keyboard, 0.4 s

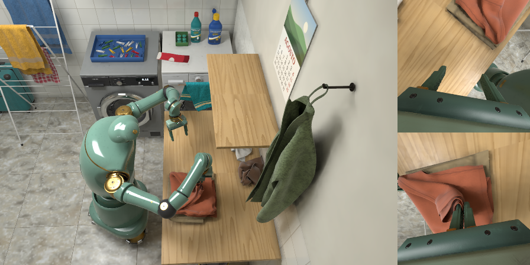R 57 1480 790, -3 100 0, 100 3 6, 5. L -68 1429 1055, 16 94 -30, -88 0 -47, 80. Base. Camera 2450, 3 80 60, 100 -3 0

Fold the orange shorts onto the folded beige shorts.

R> d16 f23 w2 j5 x5
